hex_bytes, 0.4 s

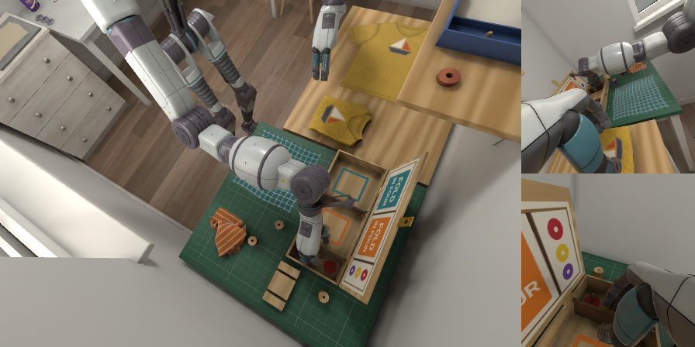R 52 820 37, 30 94 -18, -50 -1 -87, 34, tips 22 31 153, 30 85 154, 5 85 154. L 85 663 600, -1 100 -9, 16 9 98, 56, tips 21 -20 153, 30 -96 155, 6 -96 154. Base. Camera 1666, -16 93 33, 99 17 0

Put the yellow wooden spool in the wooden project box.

8197FD7BA800800800B0280080080080080080080080080080080080080080080087C800800800800800800800800800800800800
